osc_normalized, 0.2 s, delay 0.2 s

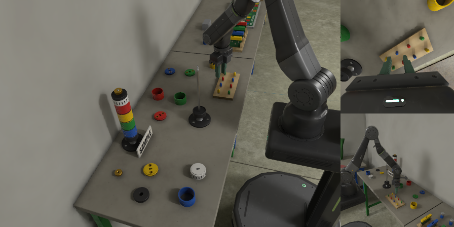R 426 -251 94, 0 1 -100, -46 -89 -1, 32. Base. Camera 200 856 911, 31 -66 -69, -94 -33 -10

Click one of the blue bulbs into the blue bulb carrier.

[-0.004, 0.004, 0.002, 0.000, 0.000, 0.000, 0.42, 0.000, 0.000, 0.000]
